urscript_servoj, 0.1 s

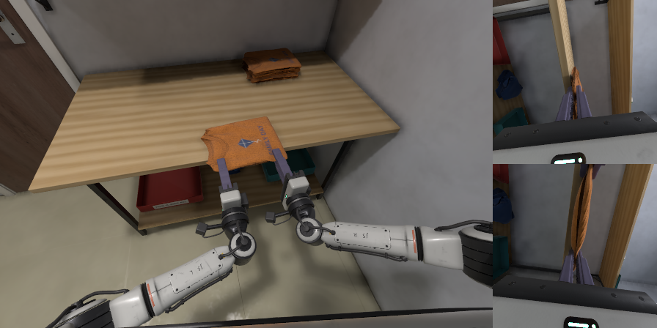R joints 38 35 -92 89 -64 -61 34, 580 -122 788, 98 20 0, 0 0 100, 7. L joints 18 6 -66 77 -74 -73 11, 548 51 788, 98 20 -1, 1 0 100, 8. Torso joints 331. Base. Head -3 52. Camera 145 -4 1293, 62 -3 -78, -5 -100 0
servoj([0.6711, 0.6103, -1.6062, 1.5480, -1.1239, -1.0573, 0.5875]) # right
rq_move(240) # right
servoj([0.3066, 0.1016, -1.1600, 1.3508, -1.2908, -1.2817, 0.1842]) # left
rq_move(238) # left
set_torso([0.331])
set_base([0.000, 0.000, 0.0000])
set_head([-0.0518, 0.9006])

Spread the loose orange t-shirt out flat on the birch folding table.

servoj([0.6525, 0.6383, -1.6123, 1.5913, -1.1415, -1.0723, 0.5821]) # right
rq_move(244) # right
servoj([0.2815, 0.1046, -1.1724, 1.3779, -1.3095, -1.3053, 0.1755]) # left
rq_move(244) # left
